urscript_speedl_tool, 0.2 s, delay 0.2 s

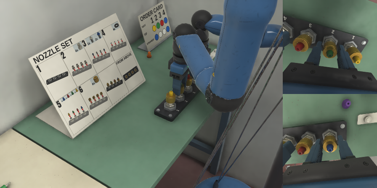R 221 747 1097, 0 100 0, 51 0 86, 42. L 148 747 989, 0 100 0, -49 0 -87, 42. Base. Camera 812, 0 62 79, 100 -1 0

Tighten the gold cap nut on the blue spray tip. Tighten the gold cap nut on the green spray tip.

speedl(in_tool([0.000, 0.000, 0.000, 0.00, 0.00, 0.00]), a=5) # right
rq_move(190) # right
speedl(in_tool([-0.001, 0.000, -0.002, 0.00, 0.00, 0.00]), a=5) # left
rq_move(193) # left
set_base([0.000, 0.000, 0.00])
